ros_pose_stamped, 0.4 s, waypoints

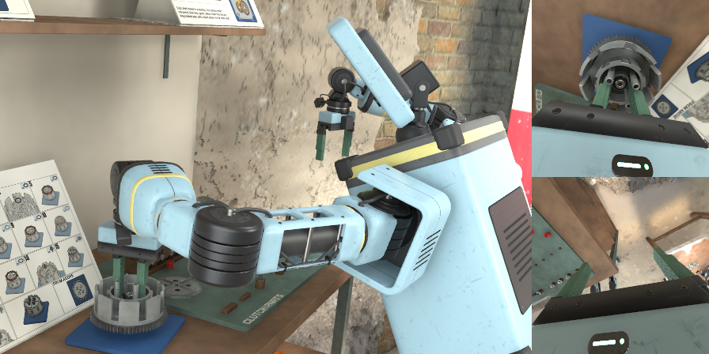R 480 -386 224, 0 0 -100, -16 -99 0, 110. L 439 456 84, 0 0 -100, 94 35 0, 31. Base. Camera -372 1327 602, 51 -83 -24, -83 -54 9
right_pose: {position: {x: 0.4802, y: -0.3863, z: 0.2237}, orientation: {x: -0.997, y: 0.080, z: -0.001, w: 0.001}}
right_gripper: {position: 0.1100}
left_pose: {position: {x: 0.4386, y: 0.4561, z: 0.0840}, orientation: {x: -0.570, y: -0.822, z: 0.001, w: 0.000}}
left_gripper: {position: 0.0306}
base: {forward: 0.0000, left: 0.0000, turn_left: 0.000}

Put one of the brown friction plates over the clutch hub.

right_pose: {position: {x: 0.4804, y: -0.3863, z: 0.2232}, orientation: {x: -0.997, y: 0.080, z: -0.001, w: 0.001}}
left_pose: {position: {x: 0.4388, y: 0.4560, z: 0.1065}, orientation: {x: -0.570, y: -0.822, z: 0.001, w: 0.000}}
left_gripper: {position: 0.0396}
base: {forward: -0.0001, left: 0.0001, turn_left: 0.000}
